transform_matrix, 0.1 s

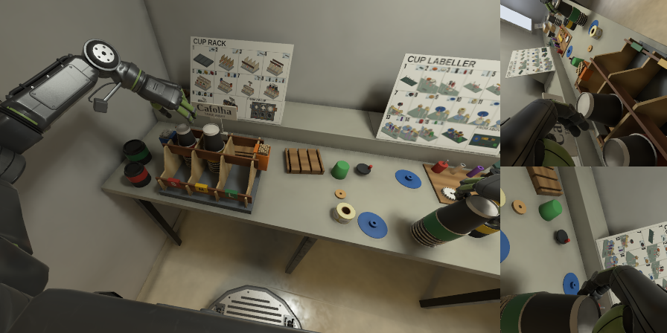R 389 -498 191, 18 -39 -91, 91 42 0, 54, tips 15 12 124, 24 82 125, 7 79 125, -9 41 58, -21 39 53. L 568 301 242, 41 -3 -91, 9 100 0, 63, tips 15 -8 124, 24 -86 125, 7 -86 126, -10 -41 66, -21 -39 59. Base. Head 8 50. Camera 98 10 603, 63 9 -77, 14 -99 0
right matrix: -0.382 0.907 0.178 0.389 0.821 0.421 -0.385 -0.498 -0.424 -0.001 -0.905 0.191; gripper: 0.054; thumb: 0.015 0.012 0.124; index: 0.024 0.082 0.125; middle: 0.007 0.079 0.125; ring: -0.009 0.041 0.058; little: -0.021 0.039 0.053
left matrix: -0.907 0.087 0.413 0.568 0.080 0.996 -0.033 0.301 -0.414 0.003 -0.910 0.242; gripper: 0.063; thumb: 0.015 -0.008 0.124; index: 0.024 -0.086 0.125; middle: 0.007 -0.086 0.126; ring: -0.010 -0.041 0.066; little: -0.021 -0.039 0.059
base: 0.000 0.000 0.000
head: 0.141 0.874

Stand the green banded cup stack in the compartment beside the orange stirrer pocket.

right matrix: -0.382 0.907 0.179 0.389 0.820 0.421 -0.387 -0.497 -0.426 -0.001 -0.905 0.212; gripper: 0.039; thumb: 0.016 0.034 0.121; index: 0.023 0.070 0.124; middle: 0.006 0.067 0.122; ring: -0.009 0.041 0.057; little: -0.021 0.040 0.052
left matrix: -0.907 0.087 0.413 0.568 0.080 0.996 -0.034 0.301 -0.414 0.002 -0.910 0.242; thumb: 0.015 -0.007 0.124; middle: 0.006 -0.086 0.126
base: 0.000 0.000 0.001
